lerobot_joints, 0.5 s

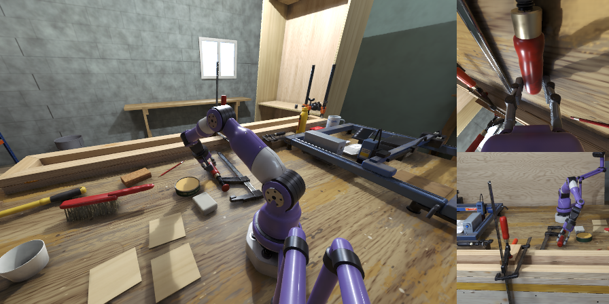R joints 27 52 76 39 34 -10, 323 -318 29, -9 -53 -84, 67 59 -45, 33. Camera 28 312 439, 27 -86 -43, -95 -30 0
{"j1.pos": 26.5, "j2.pos": 51.6, "j3.pos": 76.5, "j4.pos": 39.0, "j5.pos": 34.4, "j6.pos": -10.4, "grip.pos": 40}

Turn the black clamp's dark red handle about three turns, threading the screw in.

{"j1.pos": 19.0, "j2.pos": 63.1, "j3.pos": 63.7, "j4.pos": 59.4, "j5.pos": 35.0, "j6.pos": -21.4, "grip.pos": 29}
